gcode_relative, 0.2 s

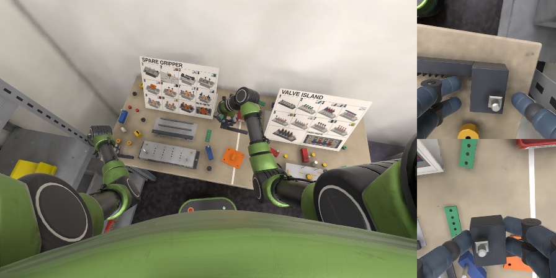R 537 -119 142, 0 1 -100, -30 -95 -1, 27, tips 0 -21 144, 12 24 146, -12 24 146. L 470 503 26, -1 0 -100, 20 98 0, 51, tips 0 35 145, 12 -34 147, -12 -33 147. Base. Head -4 67. Camera 93 -3 965, 39 -3 -92, -7 -100 0

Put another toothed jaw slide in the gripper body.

T1 G91 G1 X0.0 Y0.0 Z0.0 A0.0 B0.0 C0.0 S12.5
T2 G91 G1 X0.0 Y-0.1 Z-0.4 A0.0 B0.0 C0.0 S51.5
